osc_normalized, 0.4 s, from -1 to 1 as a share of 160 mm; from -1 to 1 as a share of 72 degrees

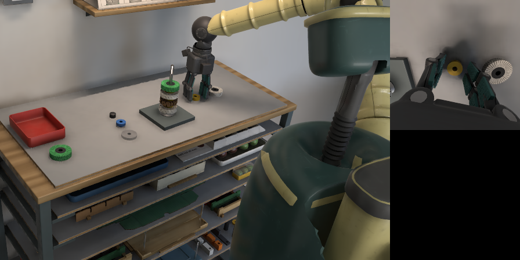R 759 -86 32, 0 0 -100, 0 -100 0, 50. Camera -475 659 756, 73 -45 -52, -46 -88 12

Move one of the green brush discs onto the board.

[0.004, 0.009, 0.187, 0.000, 0.000, 0.000, 0.10]
